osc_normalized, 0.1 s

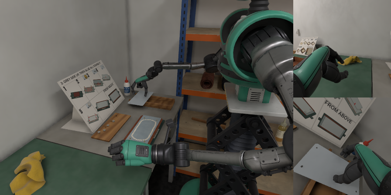R 556 -285 57, 7 4 -100, 99 -8 7, 66, tips 15 6 124, 24 87 125, 7 87 125, -10 40 66, -22 39 60. L 428 358 132, 79 -24 -57, -59 -56 -59, 14, tips 15 -27 124, 15 -67 126, 7 -44 74, -10 -40 66, -21 -39 60. Base. Camera 178 829 579, 26 -87 -43, -96 -28 -1

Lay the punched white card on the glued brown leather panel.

[-0.002, -0.003, 0.002, -0.010, 0.002, 0.016, -0.38, 0.000, 0.000, 0.000, 0.000, 0.000, 0.000, 0.000, 0.000, 0.000, 0.000, 0.000, 0.000, 0.000, 0.000, 0.000, 0.000, 0.000, 0.000, 0.000, 0.000, 0.000, 0.71, 0.000, 0.000, 0.000, 0.000, 0.000, 0.000, 0.000, 0.000, 0.000, 0.000, 0.000, 0.000, 0.000, 0.000, 0.000, 0.000, 0.000, 0.000]
